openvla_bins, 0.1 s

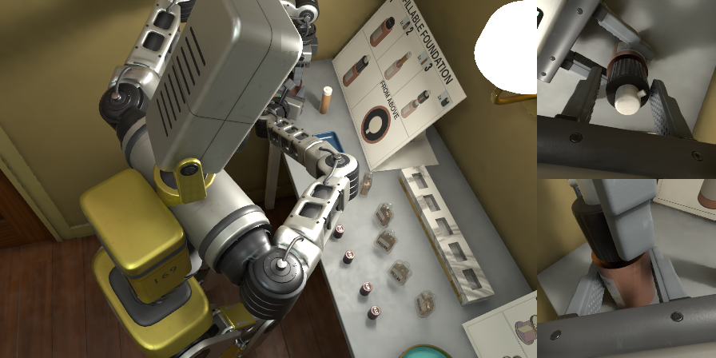R 72 -261 1264, 37 -58 72, 92 36 -18, 45. L 74 -288 1215, -6 55 83, -4 -84 55, 50. Base. Camera 943, 5 -55 -83

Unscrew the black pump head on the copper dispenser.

128 128 128 128 128 128 80 128 128 128 126 150 161 115 128 128 128
